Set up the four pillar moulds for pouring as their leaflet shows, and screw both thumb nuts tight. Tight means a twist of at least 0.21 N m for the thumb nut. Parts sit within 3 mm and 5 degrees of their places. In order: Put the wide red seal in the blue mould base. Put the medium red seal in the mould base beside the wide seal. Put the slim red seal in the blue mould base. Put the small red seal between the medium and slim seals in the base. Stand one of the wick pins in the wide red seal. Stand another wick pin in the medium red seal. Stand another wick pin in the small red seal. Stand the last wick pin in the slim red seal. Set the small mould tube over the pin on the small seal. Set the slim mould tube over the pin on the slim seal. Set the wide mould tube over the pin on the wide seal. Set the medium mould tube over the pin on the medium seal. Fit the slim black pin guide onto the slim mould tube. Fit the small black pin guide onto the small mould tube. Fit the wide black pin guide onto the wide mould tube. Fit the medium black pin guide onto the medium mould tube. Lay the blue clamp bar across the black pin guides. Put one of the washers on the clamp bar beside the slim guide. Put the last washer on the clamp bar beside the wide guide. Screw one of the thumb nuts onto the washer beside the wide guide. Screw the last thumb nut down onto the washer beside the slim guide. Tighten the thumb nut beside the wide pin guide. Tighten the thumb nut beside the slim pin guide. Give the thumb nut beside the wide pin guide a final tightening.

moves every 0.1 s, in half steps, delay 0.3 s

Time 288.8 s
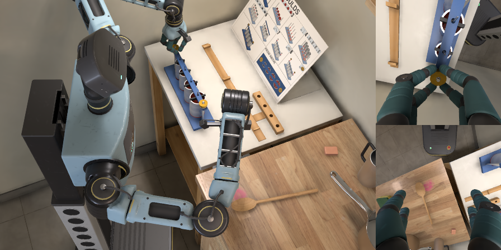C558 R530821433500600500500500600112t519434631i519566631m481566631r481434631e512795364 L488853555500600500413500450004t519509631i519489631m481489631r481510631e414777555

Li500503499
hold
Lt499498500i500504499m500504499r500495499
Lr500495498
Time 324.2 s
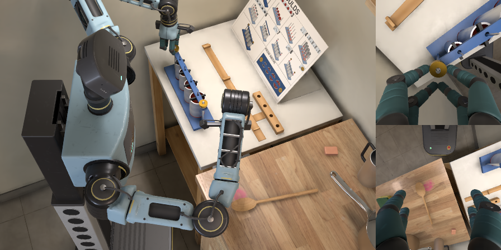C558 R530821433500600500500500600112t519434631i519566631m481566631r481434631e512796364 L483854556500600499473499404028t519521631i519477631m481492632r481506631e411773552

L498498500t500476489m500531478r500469477
Li500535482
hold
L498498500500508500500
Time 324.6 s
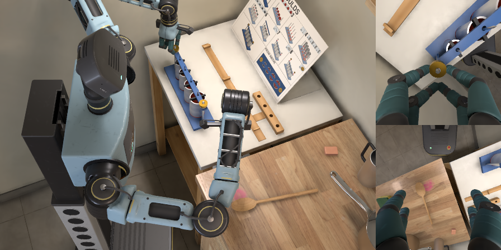C558 R530821433500600500500500600112t519434631i519566631m481566631r481434631e512795364 L484854557500600500466500406023t519519630i519479630m481495630r481504630e411774553

L500498502500522500500
L501498504500534500500
L503496505500542500500
L503496505500546498500
L503496505500548498500
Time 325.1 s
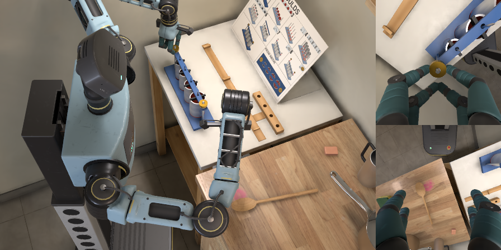C558 R530821433500600500500500600112t519434631i519566631m481566631r481434631e512795364 L484854557500600500460499408023t519519630i519479630m481495630r481504630e411774553

L501498504500542498500
hold
hold
hold
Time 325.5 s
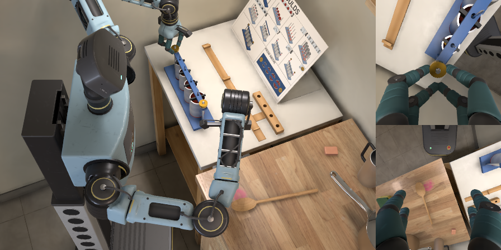C558 R530821433500600500500500600112t519434631i519566631m481566631r481434631e512795364 L484854558500600500439500420023t520519630i519480631m481495630r481504630e411774553

hold
L498498500500502500500
hold
hold
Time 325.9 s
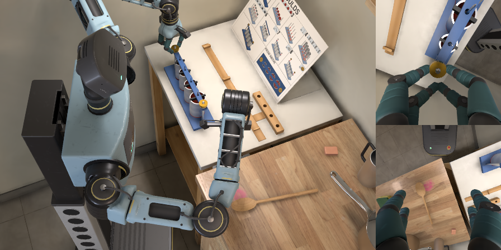C558 R530821432500600500500500600112t519434631i519566631m481566631r481434631e512795364 L484854558500600500433500426023t519518630i519479631m481495630r481504630e411774553

hold
L500498502502514500500
L502498502502528500500e503510505
L503498505500540500500t499477490i501535481
L505498505500546500500
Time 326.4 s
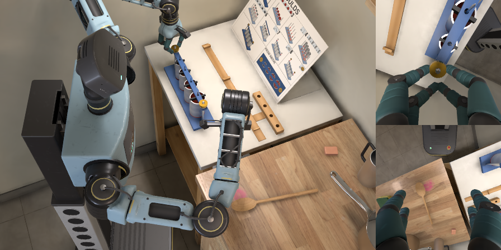C558 R530821432500600500500500600112t519434631i519566631m481566631r481434631e512795364 L484854558500600500432500427023t519518630i519480631m481495630r481504630e412774553

L505498503500548500500
L505498503500546500500
L504498503500534500500
hold
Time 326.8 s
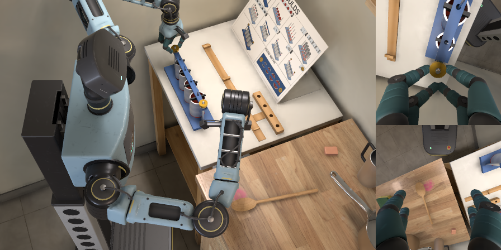C558 R530821432500600500500500600112t519434631i519566631m481566631r481434631e512795364 L485854559500600500421500439023t519519630i519480631m481495630r481504630e412775554

hold
hold
hold
hold
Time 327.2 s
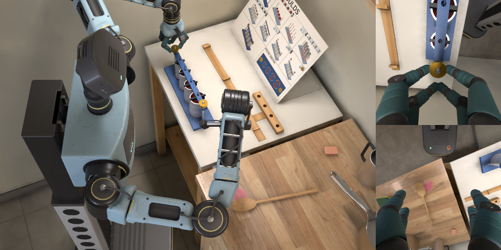C558 R530821433500600500500500600112t519434631i519566631m481566631r481434631e512795364 L486854559500600500410500456023t519519630i519480631m481495630r481504630e413775554

Lt500488496i501519493m500517491r500483491
Lt500499500i500499500m500499500r500499500
Lt500502500i500498500m500498500r500502500
Lt500504500i500496500m500496500r500504500
Lt500510500i500490500m500485500r500516500
L498498498t500511500i500490500m500482500r500519500
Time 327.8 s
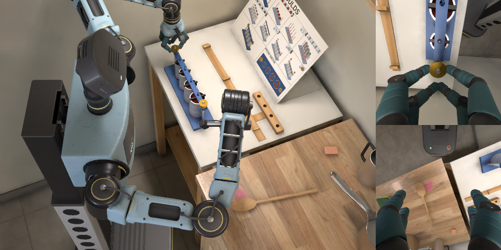C558 R530821432500600500500500600112t519434631i519566631m481566631r481434631e512795364 L486854559500600500409500458024t519520631i519479631m481494630r481505630e413775554

Lt500507500i500495500r500517500
Lt500499500i500502500m500491500
L496490497r500505500
L496474497500496500500m500498500
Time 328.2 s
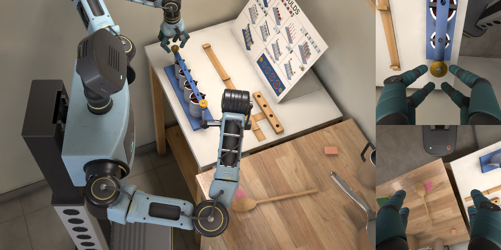C558 R530821433500600500500500600112t519434631i519566631m481566631r481434631e512795364 L486854560500600500409500458041t519528631i519471631m481482631r481516631e413775554

L496464497500478500500
L495464493500450500500
L492474488500418500500e491492492
L489484483500390500500e489492492
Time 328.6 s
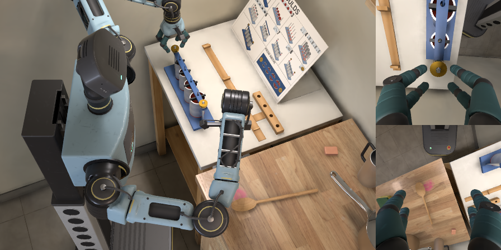C558 R530821433500600500500500600112t519434631i519566631m481566631r481434631e512795364 L486853559500600500410500457039t519528631i519473631m481474631r481526631e412775554

L486492481500376500500e492490490
L486496479500372500500e489492492
L488496481500384500500
L491498486500404500500
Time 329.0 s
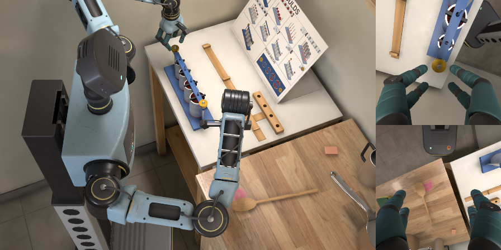C558 R530821433500600500500500600112t519434631i519566631m481566631r481434631e512795364 L485848558500600500430500428038t519528631i519473631m481473631r481526631e411774553

L492498490500434500500
L495498493500462500500
hold
hold
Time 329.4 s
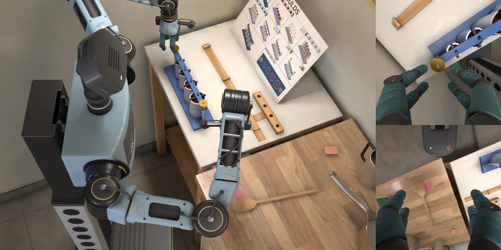C558 R530821433500600500500500600112t519434631i519566631m481566631r481434631e512795364 L484848556500600500486500401038t519528631i519473631m481473631r481526631e409772551

hold
hold
hold
L496506497
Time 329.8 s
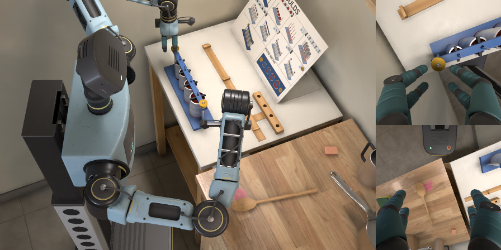C558 R530821433500600500500500600112t519434631i519566631m481566631r481434631e512795364 L483848555500600500503500400038t519528631i519473631m481473631r481526631e409772551

L496514497
L496520497
L498522498
L498524498
L498524498
L498518498
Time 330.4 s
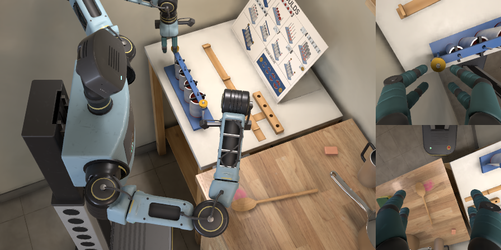C558 R530821433500600500500500600112t519434631i519566631m481566631r481434631e512795364 L483849555500600500503500400038t519528631i519473631m481473631r481526631e410772551

hold
hold
hold
hold
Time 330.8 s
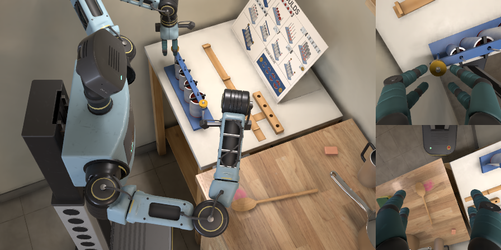C558 R530821433500600500500500600112t519434631i519566631m481566631r481434631e512795364 L483853555500600499503499400038t519528631i519473631m481473631r481526631e411772552

Lt500495500i500504500m500504500r500496500
hold
Li500504500m500504500r500496500
Lt500495500i500504500m500504500r500496500
Li500504500m500504500r500496500
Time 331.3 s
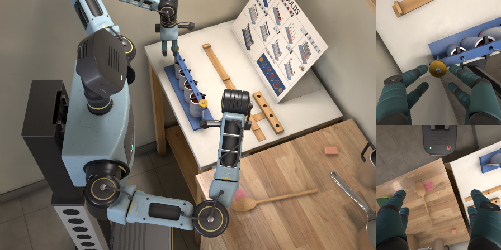C558 R530821433500600500500500600112t519434631i519566631m481566631r481434631e512795364 L483854555500600500503500400035t519525631i519475631m481474631r481525631e411772552

Lt500495500i500504500m500504500r500496500
Lt500501500i500499500m500504500r500496500
Lm500504500r500496500
Lm500504501r500496501
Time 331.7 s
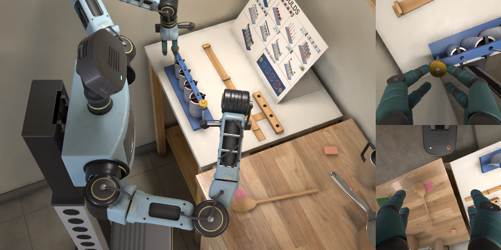C558 R530821433500600500500500600112t519434631i519566631m481566631r481434631e512795364 L483854555500600500503500400027t519521631i519478631m481479631r481521631e411772552

L498500500500502500500m500504501r500496501
L498498500500504500500m500504500r500496500
L498498500500508498500m500506500r500494500
L498498500500512498500m500506500r500494500
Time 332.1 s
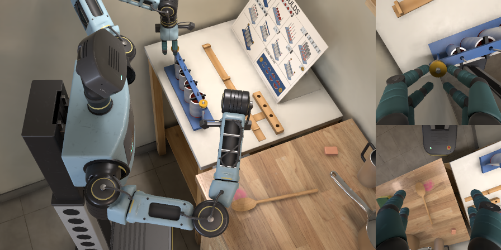C558 R530821433500600500500500600112t519434631i519566631m481566631r481434631e512795364 L483854555500600500503500400029t519522631i519477631m481483631r481516631e411772552

L498498502500520500500m500505500r500495500
L497498504500528500500m500506500r500494500
L499498504500536500500m500506500r500494500
L499498504500542500500t500495499i500507498m500507497r500493497
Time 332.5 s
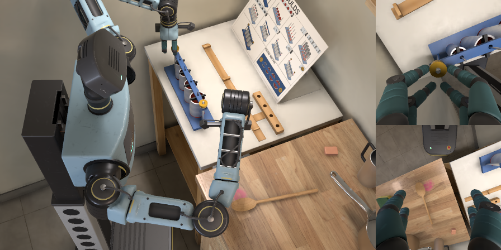C558 R530821433500600500500500600112t519434631i519566631m481566631r481434631e512795364 L483854555500600500498500400029t519522631i519477631m481489631r481511631e411772552

L501498504502544500500t500485495i500522492m500519489r500481489
L499498504502538500500t500477490i500534484m500530479r500470479
L500498502500526500500t500476489i500535482m500532477r500468477
hold
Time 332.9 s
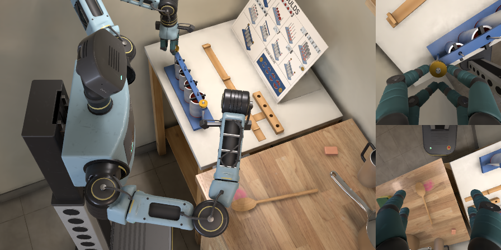C558 R530821433500600500500500600112t519434631i519566631m481566631r481434631e512795364 L483854556500600499479499402027t519521631i519478631m481494631r481506631e411772552

Lt499477490
hold
hold
hold
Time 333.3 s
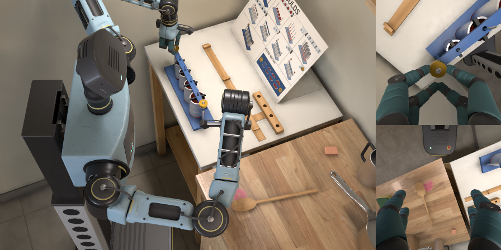C558 R530821433500600500500500600112t519434631i519566631m481566631r481434631e512795364 L484854557500600500466499406023t519519630i519480630m481495630r481505630e411772552

L500498500500516498500e498508502
L500498502500530498500
L501498504500542498500
L501498504500546500500
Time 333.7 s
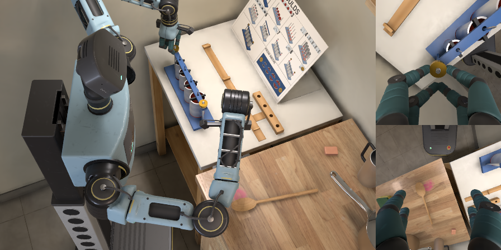C558 R530821433500600500500500600112t519434631i519566631m481566631r481434631e512795364 L484854557500600500466499406023t519519630i519480630m481495630r481505630e412772553

L503498505500548500500
L503498505500546500500
L502498502502534500500
hold
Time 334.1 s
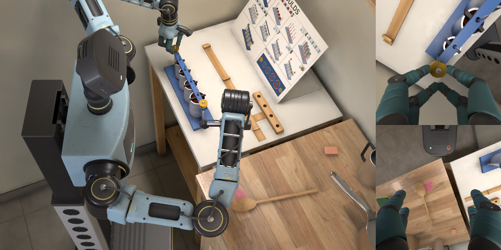C558 R530821433500600500500500600112t519434631i519566631m481566631r481434631e512795364 L484854557500600500447500415023t519519630i519480630m481495630r481505630e411773553

hold
hold
hold
L500498500500516500500
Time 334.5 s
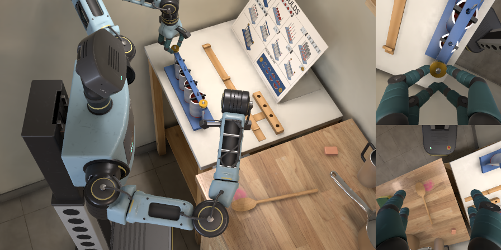C558 R530821433500600500500500600112t519434631i519566631m481566631r481434631e512795364 L484854558500600500433500426023t519519630i519480630m481495630r481505630e412773553

L502498502500530500500
L504498503500542500500
L505498503500546500500e505508505
L505498503500548500500
L506498501500546500500
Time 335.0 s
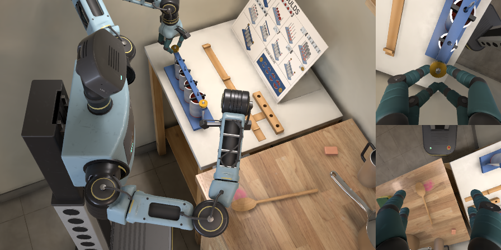C558 R530821433500600500500500600112t519434631i519566631m481566631r481434631e512795364 L485854558500600500428500430023t519519630i519480630m481495630r481505630e412773553

L504498501500534500500
hold
hold
hold
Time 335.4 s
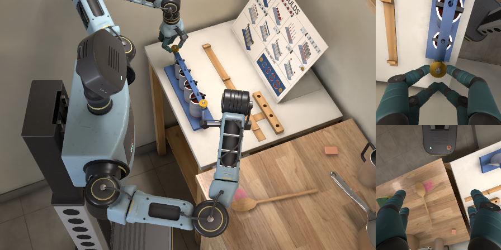C558 R530821433500600500500500600112t519434631i519566631m481566631r481434631e512796364 L485854559500600500413500450023t519519630i519480630m481495630r481505630e413774554

hold
hold
Lt500488496i500519493m500517491r500483491
Lt500499500i500499500m500501500r500500501
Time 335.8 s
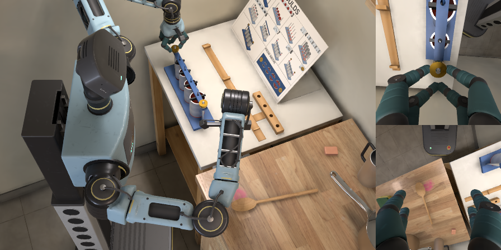C558 R530821433500600500500500600112t519434631i519566631m481566631r481434631e512796364 L486854559500600500410500457023t519519630i519480630m481495630r481505630e413774554

Lt500502500i500498500m500498500r500502500
L498498498t500504500i500496500m500496500r500504500
Lt500510500i500490500m500485500r500515499
Lt500511500i500490500m500481500r500519500
Lt500507500i500495500
Lt500499500i500501500r500510500
L496490497r500505500
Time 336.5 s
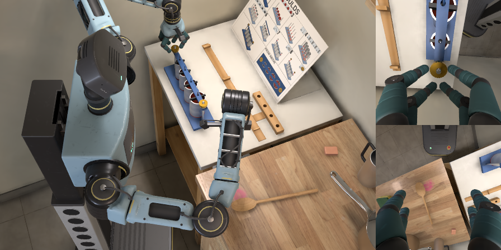C558 R530821433500600500500500600112t519434631i519566631m481566631r481434631e512796364 L486854559500600500409500458037t519526631i519474631m481487631r481513631e413774554

L498474498500496500500m500498500
L496464497500478500500
L495464493500450500500e489500496
L492474488500418498500
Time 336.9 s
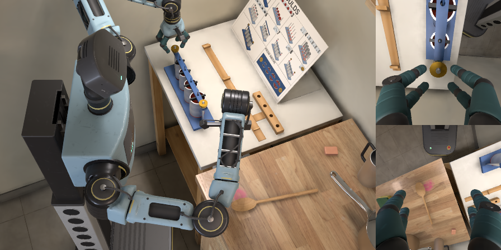C558 R530821433500600500500500600112t519434631i519566631m481566631r481434631e512796364 L486853559500600500409500458040t519528631i519472631m481474631r481526631e413774554

L487484483500390500500
L486492481500376500500
L486494479500372500500
L488496481500384500500e489490492
